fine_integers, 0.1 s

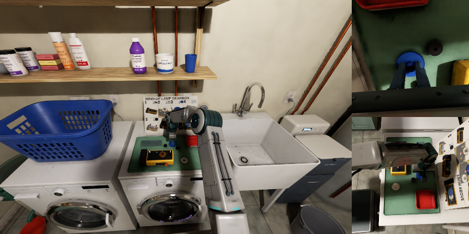R 687 107 25, 1 0 -100, -100 4 -1, 18. Base. Camera 11 142 715, 82 -7 -57, -9 -100 0
68673,10666,2504,-21746,22593,-40,1836,0,0,0

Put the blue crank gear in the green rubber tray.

68582,10685,2390,-21748,22592,-36,3636,-1,0,4
